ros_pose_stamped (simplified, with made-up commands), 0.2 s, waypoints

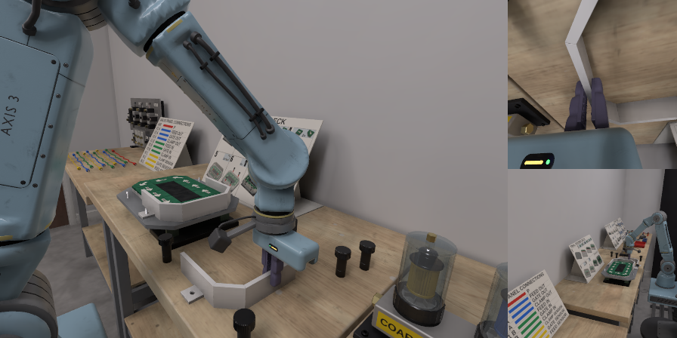R 398 -116 33, -1 0 -100, 1 100 0, 7. Base. Camera 124 -380 315, 64 73 -26, 75 -66 2
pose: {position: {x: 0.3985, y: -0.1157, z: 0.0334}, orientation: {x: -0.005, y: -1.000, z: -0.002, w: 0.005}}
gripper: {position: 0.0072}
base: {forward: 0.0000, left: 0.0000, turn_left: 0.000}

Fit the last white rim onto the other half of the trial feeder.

pose: {position: {x: 0.3985, y: -0.1157, z: 0.0494}, orientation: {x: -0.006, y: -1.000, z: -0.003, w: 0.005}}
gripper: {position: 0.0004}
